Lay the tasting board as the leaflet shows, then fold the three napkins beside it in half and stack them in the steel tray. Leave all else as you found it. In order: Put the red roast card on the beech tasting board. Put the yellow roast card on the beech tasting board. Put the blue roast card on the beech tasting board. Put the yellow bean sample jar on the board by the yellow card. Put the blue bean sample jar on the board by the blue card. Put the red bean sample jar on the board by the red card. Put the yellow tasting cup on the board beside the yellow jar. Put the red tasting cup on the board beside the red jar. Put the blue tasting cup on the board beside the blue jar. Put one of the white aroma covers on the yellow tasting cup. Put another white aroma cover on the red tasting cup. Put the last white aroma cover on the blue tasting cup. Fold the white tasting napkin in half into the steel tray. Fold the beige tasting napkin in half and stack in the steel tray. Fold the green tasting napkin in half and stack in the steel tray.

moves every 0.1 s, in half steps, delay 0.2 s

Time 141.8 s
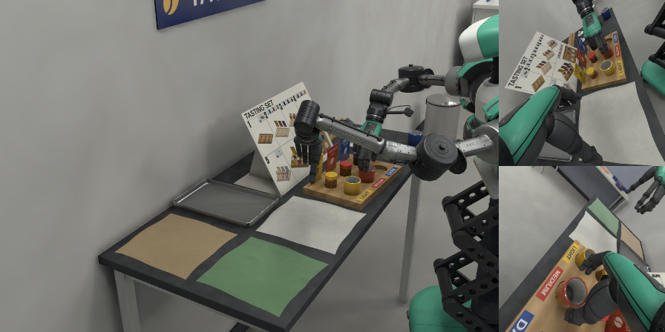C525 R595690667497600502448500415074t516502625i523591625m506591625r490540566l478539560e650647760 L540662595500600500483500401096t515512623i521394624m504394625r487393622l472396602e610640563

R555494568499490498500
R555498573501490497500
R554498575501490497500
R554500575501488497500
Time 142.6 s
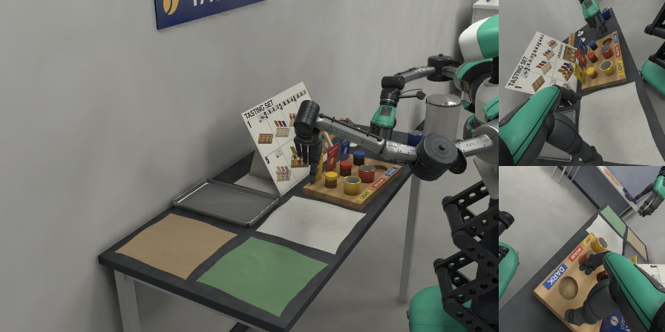C525 R615687694498600501460500408074t516502625i523591625m506591625r490540566l478539560e684641775 L540662595500600500483500401096t515512623i521394624m504394625r487393622l472396602e610640563

R553496578501492497500
R554498575
R553498574e592476480
R558500573e592482473
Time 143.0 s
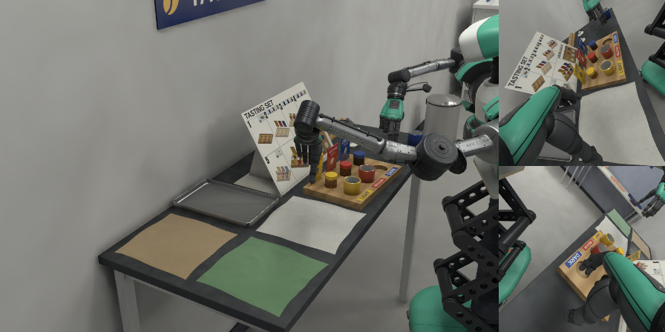C525 R626686710499600500466500406074t516502625i523591625m506591625r490540566l478539560e705634776 L540662595500600500483500401096t515512623i521394624m504394625r487393622l472396602e610640563

R560500577e587484467
R560502579
R561506581
R561510581
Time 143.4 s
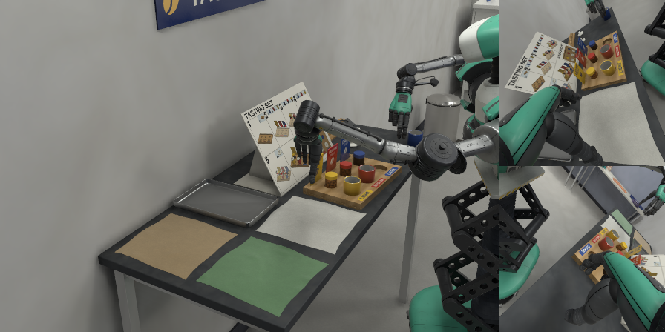C525 R638686726499600500467500406074t516502625i523591625m506591625r490540566l478539560e724630770 L540662595500600500483500401096t515512623i521394624m504394625r487393622l472396602e610640562

R560512579
R551516566
R538524550
R522538529
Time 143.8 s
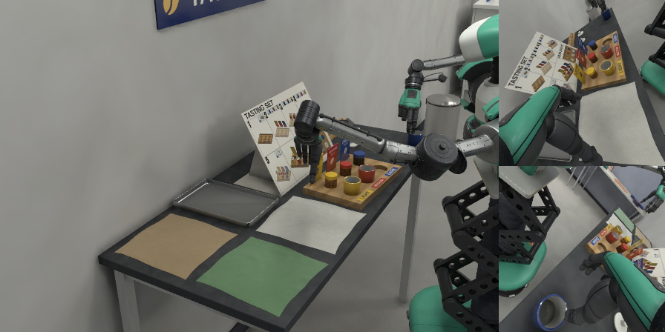C525 R651688742499600500466500406074t516502625i523591625m506591625r490540566l478539560e738627762 L540662595500600500483500401096t515512623i521394624m504394625r487393622l472396602e610640563

R509546513
R504544503
R500538500
R500526500
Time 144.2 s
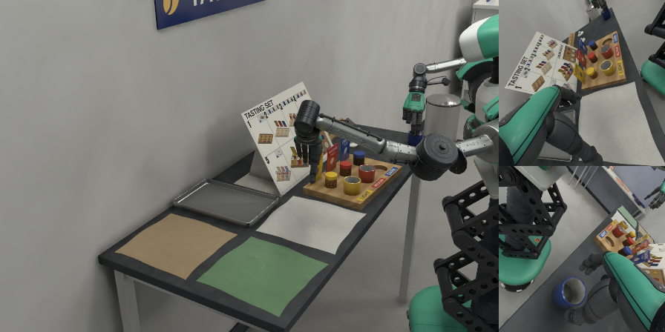C525 R656695749500600500467500406074t516502625i523591625m506591625r490540566l478539560e740626760 L540662595500600500483500401096t515512623i521394624m504394625r487393622l472396602e610640563

R500516500
R500508500
hold
hold
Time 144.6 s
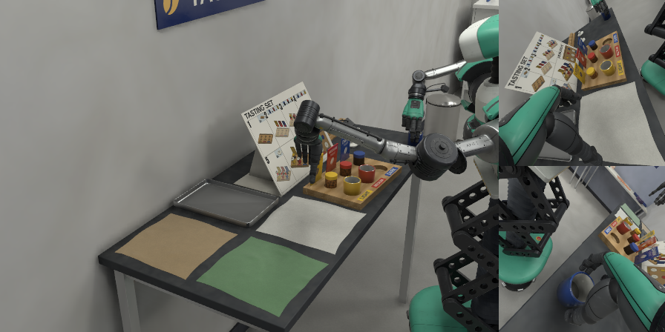C525 R656701749500600500467500406074t516502625i523591625m506591625r490540566l478539560e738626761 L540662595500600500483500401096t515512623i521394624m504394625r487393622l472396602e610640563

hold
Rt499504500i501495500m500495500
hold
Rt500504500i500495500m500495500
Rt500504500i500495500m500495500
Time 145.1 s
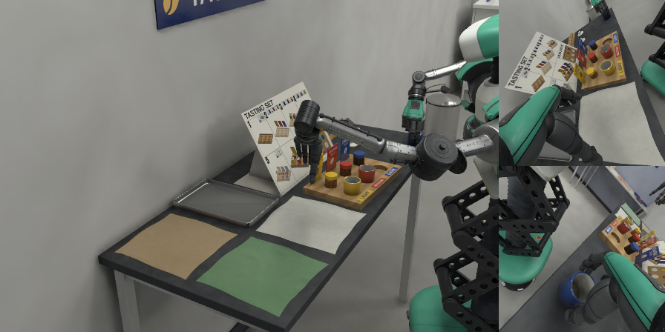C525 R656701749500600501467500406070t515504625i524589625m506589626r490540566l478539560e738626761 L540662595500600500483500401096t515512623i521394624m504394625r487393622l472396602e610640563

Rt500504500i500495500m500495500
Rt500504500i500495500m500495500
Rt500504500i500495500m500495500
Rt500504500i500495500m500495500
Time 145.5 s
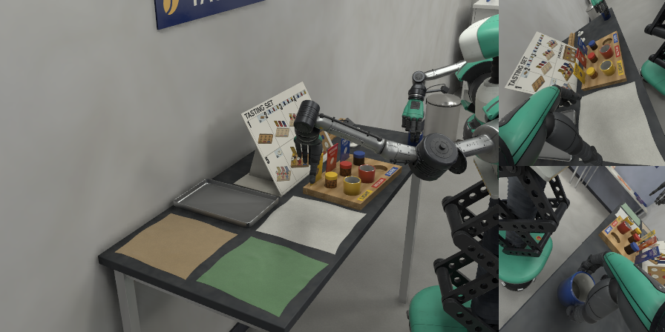C525 R656701749500600501467500406059t515509625i524583625m506583626r490540566l478539560e738626761 L540662595500600500483500401096t515512623i521394624m504394625r487393622l472396602e610640563

Rt500504500i500495500m500495500
Rt500504500i500499500m500499500
Rt500507500i499497500m500497499l500500499
Rt501515498i499494499m500494498r500500497l501500497
Rt501521497i499490499m500490497
Rr500500497
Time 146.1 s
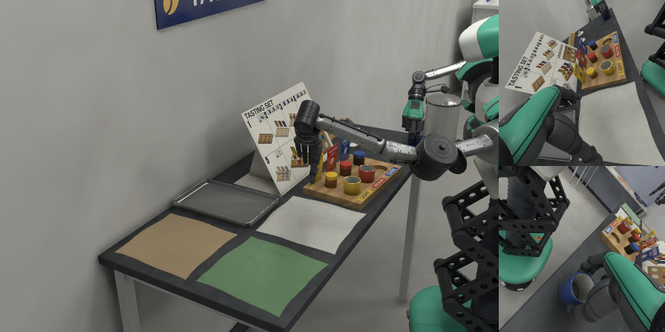C525 R656701749500600501467500406052t515512625i524578625m506578626r490540566l478539560e738626761 L540662595500600500483500401096t515512623i521394624m504394625r487393622l472396602e610640563

Rt501521496i499488498m500488497r500500497l501501497
hold
Rr500500497
R500496500r500500497l500500498
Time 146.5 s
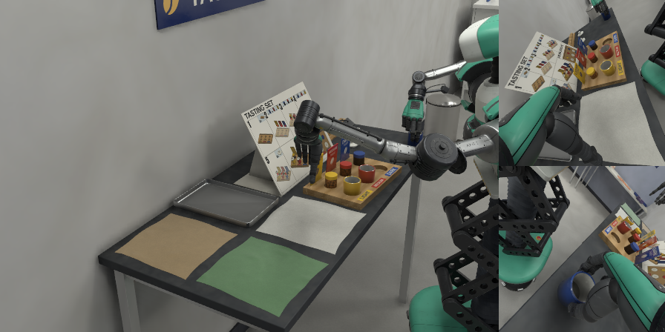C525 R656701749500600501467500406049t515514624i524577625m506578625r490540562l479540555e738626761 L540662595500600500483500401096t515512623i521394624m504394625r487393622l472396602e610640563

R502492499
R502484499r500501497l500500498e509506495
R499474498
R499466498
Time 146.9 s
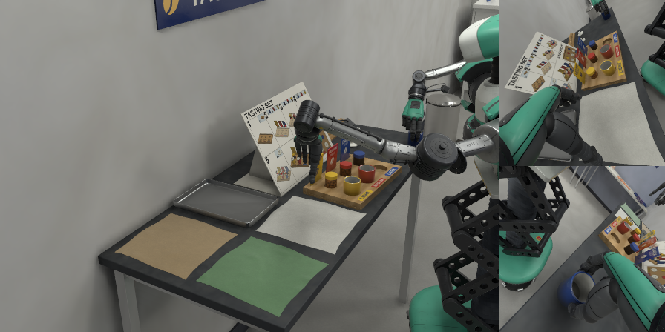C525 R656701749500600500467500406049t515513624i524577625m506577625r490540559l479540553e739626761 L540662595500600500483500401096t515512623i521394624m504394625r487393622l472396602e610640563

R498458496r500501499l500501499
R492460489
R481470474
R470480457r499501499l500501499
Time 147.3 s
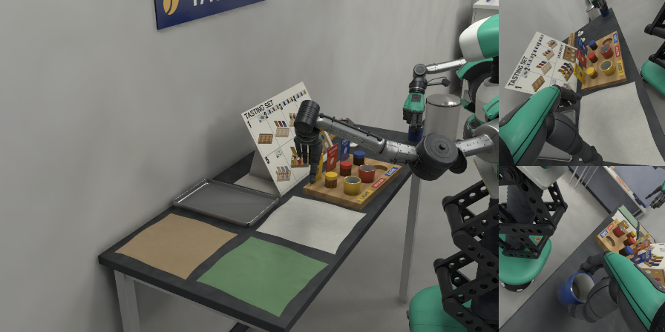C525 R656693748500600501467501406049t515513624i524577625m506577625r490541557l479540552e740626760 L540662595500600500483500401096t515512623i521394624m504394625r487393622l472396602e610640563

R456488444
R446496434
R441498427
R441500425
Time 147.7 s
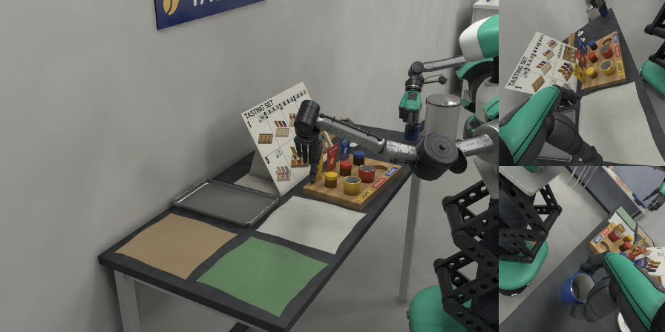C525 R649690739500600501467501406049t515513624i524577625m506577625r490542556l478542551e736627763 L540662595500600500483500401096t515512623i521394624m504394625r487393622l472396602e610640563

R441500420
R443500419
R443500424
R442500427
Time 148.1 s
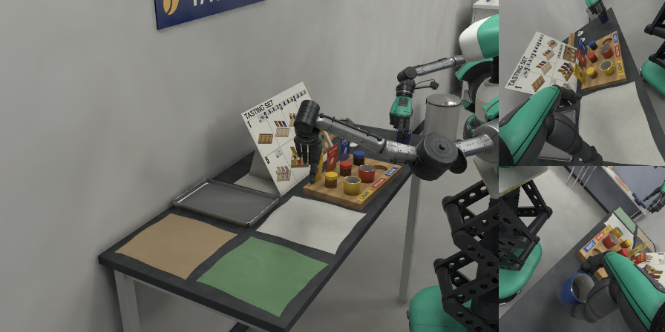C525 R636690723500600501467501406049t515513624i524577625m506577625r490542556l478542551e722630771 L540662595500600500483500401096t515512623i521394624m504394625r487393622l472396602e610640563

R441502427
R441502425
R443500424
R448498428
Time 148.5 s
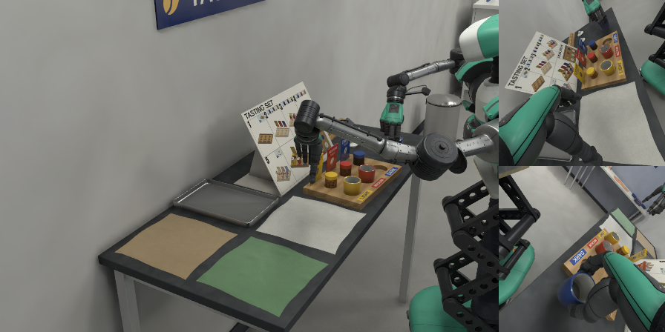C525 R624690707500600501467501406049t515513624i524577625m506577625r490542556l478542551e702636776 L540662595500600500483500401096t515512623i521394624m504394625r487393622l472396602e610640563

R454496436e415516489
R460496447e430512488
R465498460
R473506471
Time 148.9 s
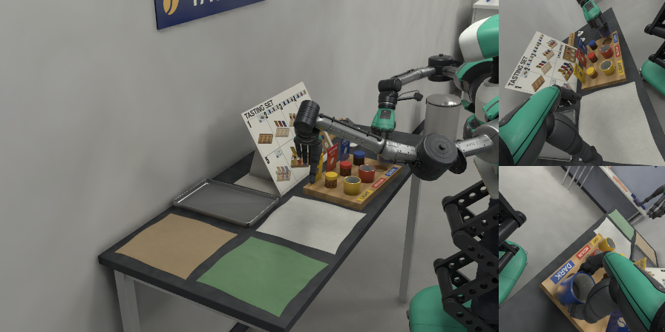C525 R614690693500600501467501406049t515513624i524577625m506577625r490542556l478542551e682642775 L540662595500600500483500401096t515512623i521394624m504394625r487393622l472396602e610640563

R482510483
R491514491
R498514496
R502510499
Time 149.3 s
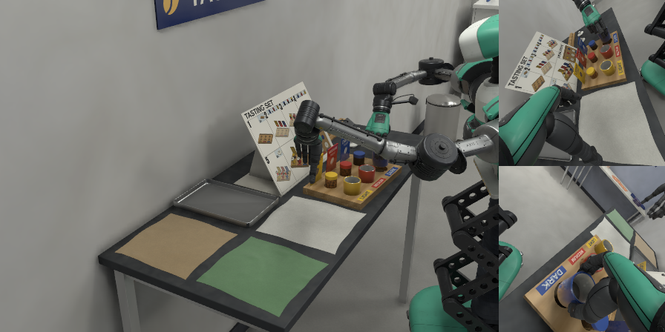C525 R609692687500600501467501406049t515513624i524577625m506577625r490542556l478542551e672644772 L540662595500600500483500401096t515512623i521394624m504394625r487393622l472396602e610640562

hold
hold
Rt503522497r500501500
hold
hold
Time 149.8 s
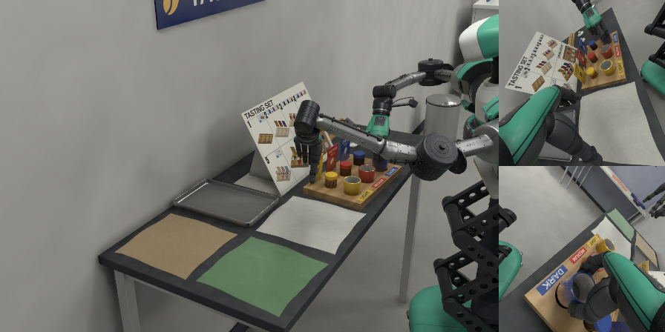C525 R609694687500600501467500406049t515513624i524577625m506577625r490542556l478542551e672645772 L540662595500600500483500401096t515512623i521394624m504394625r487393622l472396602e610640562

R500502500
R498504501
R498504501
R500502500t500522497m499490498
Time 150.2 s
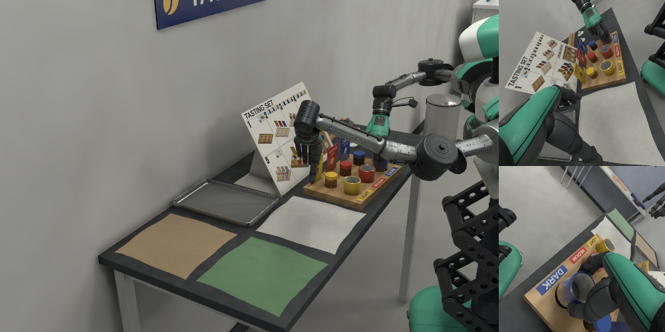C525 R608694687500600501467500406049t516513624i524577625m506577625r490543556l478542551e672645772 L540662595500600500483500401096t515512623i521394624m504394625r487393622l472396602e610640563

R502502499
R502504499
R503506501
R501508502
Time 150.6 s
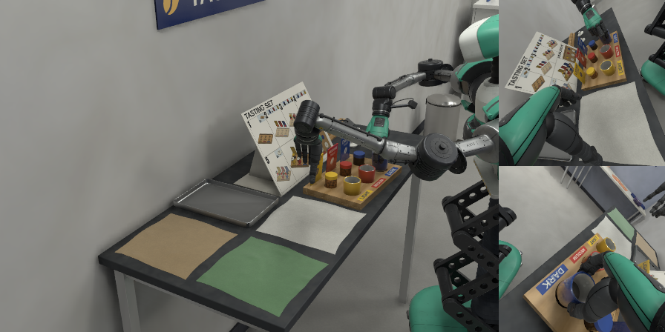C525 R608695687500600501467500406049t515513625i524577625m506577625r490543556l478542551e672645772 L540662595500600500483500401096t515512623i521394624m504394625r487393622l472396602e610640563

R503508501
R502506499
R500506500
R500508500
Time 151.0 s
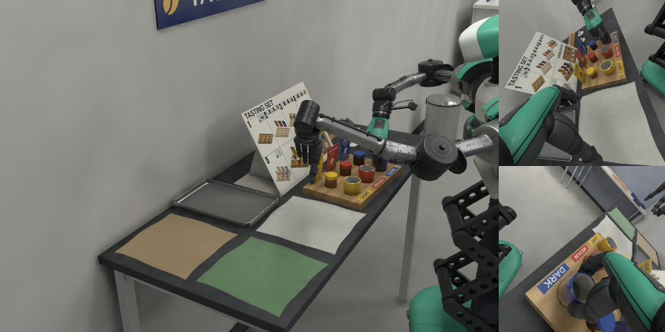C525 R608696687500600501467500406049t515513625i524577625m505577625r490543556l478542551e672646772 L540662595500600500483500401096t515512623i521394624m504394625r487393622l472396602e610640563

R500508500
R502508499
R502508499
R502506499
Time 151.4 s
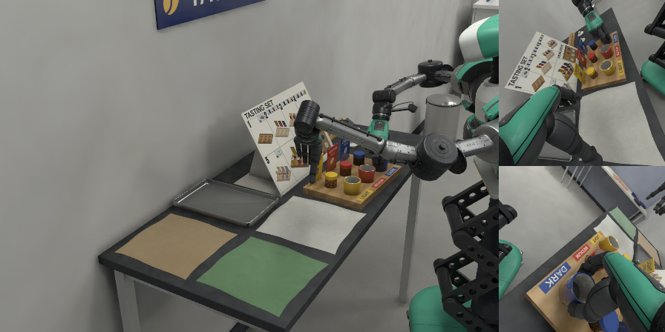C525 R609698687500600501467500406049t515513625i524577625m505577625r490543556l478542551e672646772 L540662595500600500483500401096t515512623i521394624m504394625r487393622l472396602e610640563

R500504500
R500504500
hold
R501506502
R500498500
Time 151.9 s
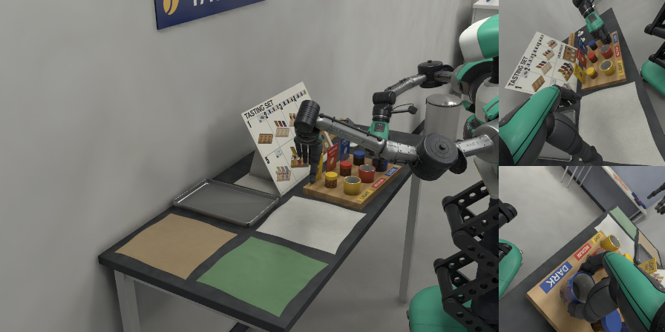C525 R609700687500600501467500406049t515513625i524577625m505577625r490543556l478542551e672647772 L540662595500600500483500401096t515512623i521394624m504394625r487393622l472396602e610640563

R500498500
hold
hold
hold
hold
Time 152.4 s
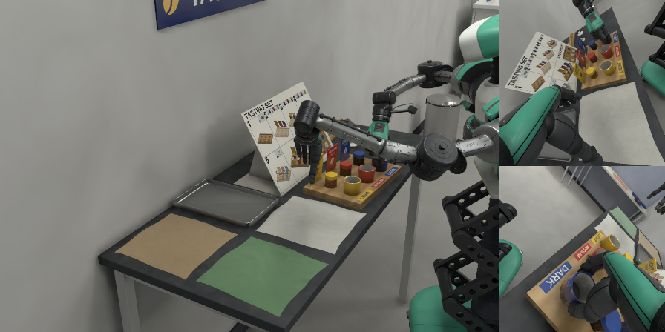C525 R609699687500600501467501406049t515513625i524577625m505577625r490543556l478542551e672647772 L540662595500600500483500401096t515512623i521394624m504394625r487393622l472396602e610640563

Rt500511499i500495500m500495499
R501500502t501500500i500499500m500499500
Rt500499500i500501500m500501500
Rt500498500i500502500m500502500
Rt500499500i500502500m500502500
R500500500t500498500i500503500m500503500
Rt500493500i500508500m500508500r500499504l500499503
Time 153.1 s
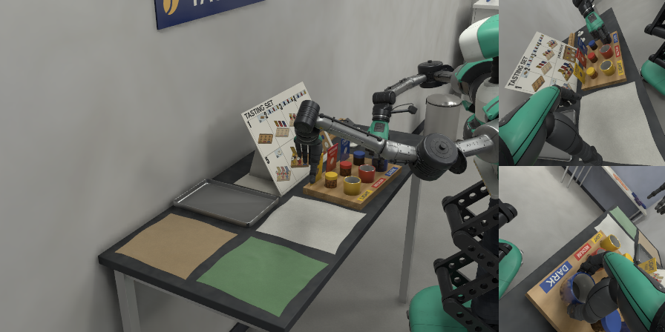C525 R609699687500600501467500406054t515511625i524579625m505580626r490543556l478542551e672647772 L540662595500600500483500401096t515512623i521394624m504394625r487393622l472396602e610640563

Rt500491500i500511500m500511500
Ri500509500m501509500r500498507l501498506
Rl501499503
Rt500499500r500501503l500500502
Rr500500502l500500502
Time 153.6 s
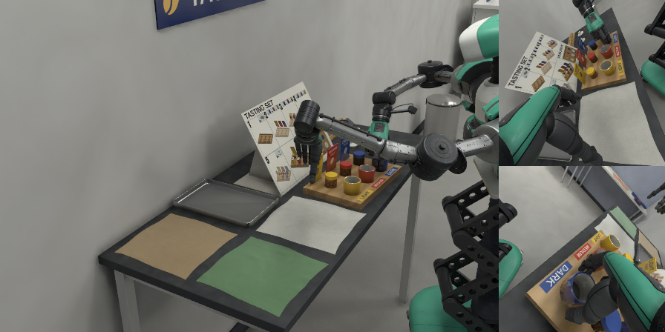C525 R609700687500600501467500406072t515503625i524589626m506590626r490541560l478540554e672647772 L540662595500600500483500401096t515512623i521394624m504394625r487393622l472396602e610640563

Rr500500502
hold
Rl500500502
Rr500499501
Rl501500501
R500496500
R500490500
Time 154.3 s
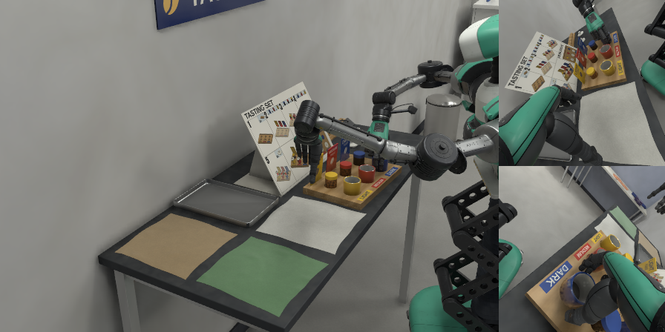C525 R609699687500600501467500406074t515502625i524591626m506591626r490540566l478540559e672647772 L540662595500600500483500401096t515512623i521394624m504394625r487393622l472396602e610640563

R499482498
R500474500
R498464501
R499454503
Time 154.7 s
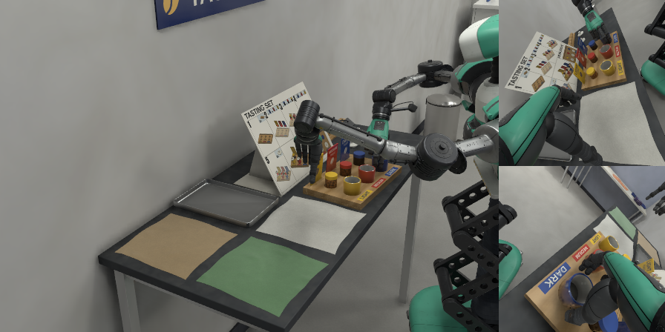C525 R608697687500600500467500406074t515502625i524591626m506591626r490540566l479540559e672646772 L540662595500600500483500401096t515512623i521394624m504394625r487393622l472396602e610640563

R503458519500502500500
R510472544500506500500
R511488546500508500500
R507496526
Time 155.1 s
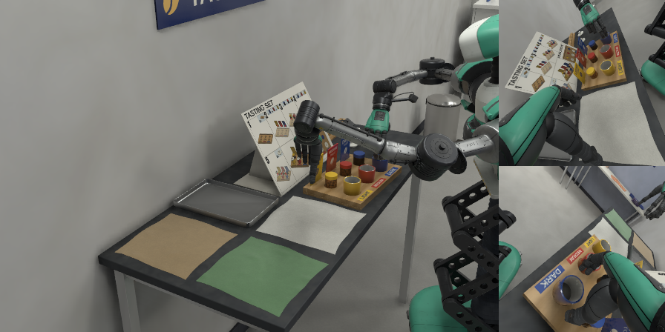C525 R609689690499600501466500406074t515502625i524591626m506591626r490540566l479540559e673644773 L540662595500600500483500401096t515512623i521394624m504394625r487393622l472396602e610640563

hold
hold
R500500500
R505498522500502500500t500504500i500495500m500495500
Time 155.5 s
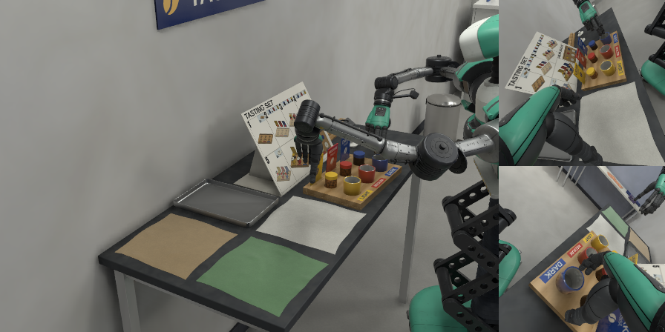C525 R610688695499600500463500407074t515502625i524591626m506591626r490540566l479540559e679642774 L540662595500600500483500401096t515512623i521394624m504394625r487393622l472396602e610640563

R514496556500508500500t500509500i500489500m500489500
R518496581500512500500t500510500i500489500m500488500
R519496590500514500500t500510500i500489500m500488500
R510498590500514500500t500509500i500495500m500494500
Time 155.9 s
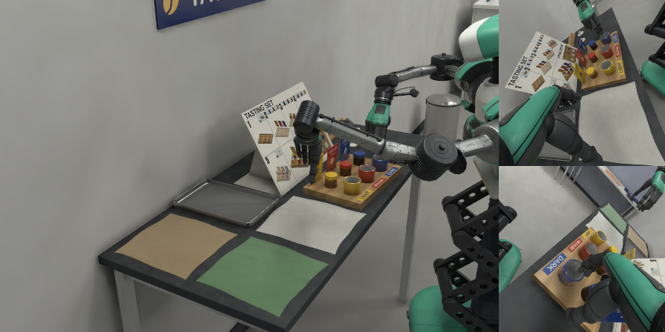C525 R611688702499600501459500409062t515507625i524583626m506584626r490540566l479540559e684641775 L540662595500600500483500401096t515512623i521394624m504394625r487393622l472396602e610640563

R497502588500512500500t500509500i500495500m500495500
R485506585500512500500t500501499m500497499
R474512582502512499500t501507498i499493499m500493498r500500498l500500499
R465514578502512499500t500500499i500499500m500499500r500500501l500499500
